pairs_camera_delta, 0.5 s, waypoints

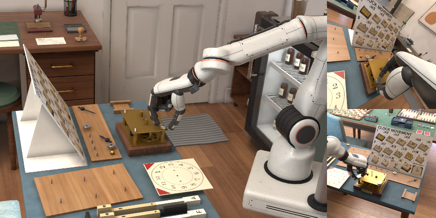R 1 46 1715, -12 87 48, -88 -32 35, 14, tips 15 41 176, 22 91 177, 9 62 92, -14 59 82, -31 58 74. Base. Camera 913, 7 -89 -45

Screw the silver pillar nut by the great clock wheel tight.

position x=+0 y=-2 z=-1 rotation rx=+0.9 ry=-20.2 rz=-9.4 grip=+1 thumb thumb_x=+5 thumb_y=+0 thumb_z=+1 index index_x=+0 index_y=+0 index_z=+0 middle middle_x=+0 middle_y=-1 middle_z=+11 ring ring_x=+0 ring_y=-2 ring_z=+10 little little_x=+1 little_y=-2 little_z=+10 | base forward=+0 left=+0 turn_left=+0.0
